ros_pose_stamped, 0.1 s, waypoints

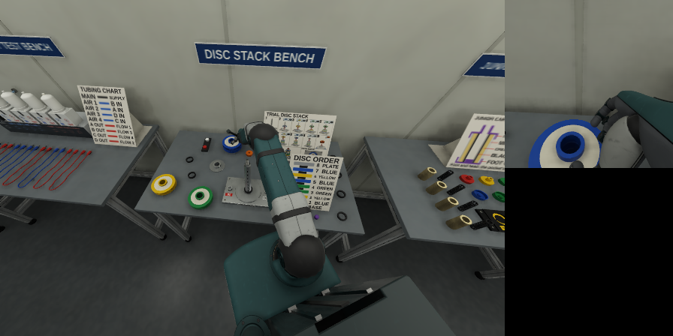R 840 -27 92, 43 44 -79, 72 -69 0, 36, tips 15 11 113, 15 82 114, 6 43 74. Base. Camera 15 147 850, 58 -21 -79, -34 -94 0
pose: {position: {x: 0.8403, y: -0.0273, z: 0.0920}, orientation: {x: -0.870, y: -0.371, z: -0.299, w: 0.127}}
gripper: {position: 0.0361}
thumb: {thumb_x: 0.0150, thumb_y: 0.0115, thumb_z: 0.1130}
index: {index_x: 0.0153, index_y: 0.0821, index_z: 0.1136}
middle: {middle_x: 0.0060, middle_y: 0.0431, middle_z: 0.0741}
base: {forward: 0.0000, left: 0.0000, turn_left: 0.000}

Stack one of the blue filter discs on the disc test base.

pose: {position: {x: 0.8377, y: -0.0275, z: 0.0943}, orientation: {x: -0.870, y: -0.370, z: -0.299, w: 0.127}}
gripper: {position: 0.0377}
thumb: {thumb_x: 0.0143, thumb_y: 0.0104, thumb_z: 0.1131}
index: {index_x: 0.0151, index_y: 0.0828, index_z: 0.1137}
middle: {middle_x: 0.0060, middle_y: 0.0433, middle_z: 0.0733}
base: {forward: 0.0114, left: 0.0000, turn_left: -0.010}
